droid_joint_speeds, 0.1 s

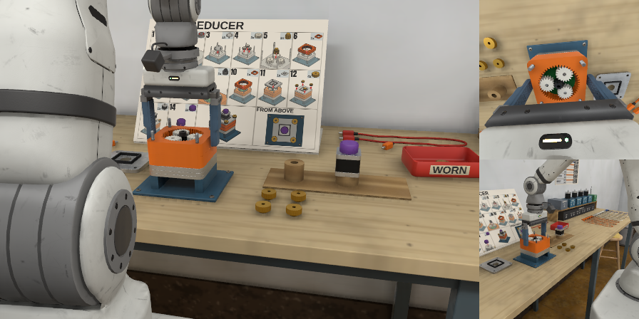R joints -6 15 117 0 48 7, 499 49 90, 0 0 -100, 0 100 0, 105. Torso joints 405. Base. Camera -222 -220 334, 91 21 -35, 22 -97 -1

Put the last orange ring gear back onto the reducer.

[0.00, 0.00, 0.00, 0.00, 0.00, 0.00, 0.00, 0.000, 0.000, 0.000, 0.00]
